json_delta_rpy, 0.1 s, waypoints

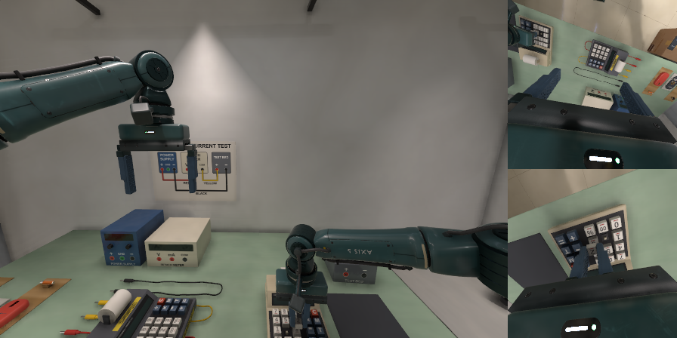R 483 -132 67, 0 0 -100, 15 99 -1, 17. L 485 160 406, 0 0 -100, 0 100 0, 110. Base. Camera 122 -5 513, 98 -5 -20, -5 -100 0

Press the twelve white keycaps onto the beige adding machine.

{"right": {"position": {"x": -2.5, "y": 28.2, "z": -10.0}, "rotation": {"roll": 0.0, "pitch": 0.0, "yaw": 4.2}, "grip": 0.08}, "left": {"position": {"x": 0.0, "y": -0.1, "z": -0.3}}, "base": {"forward": 0.4, "left": 0.0, "turn_left": 0.0}}
